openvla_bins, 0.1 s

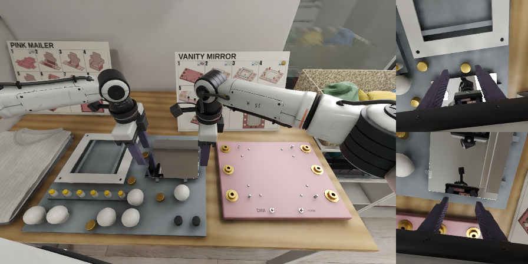R 20 74 575, -4 69 73, 3 -72 69, 60. L -185 72 578, 4 69 72, 2 -72 69, 60. Base. Camera 512, 0 -69 -73

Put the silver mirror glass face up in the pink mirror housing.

128 130 130 128 128 128 120 128 130 130 128 128 128 119 128 128 128
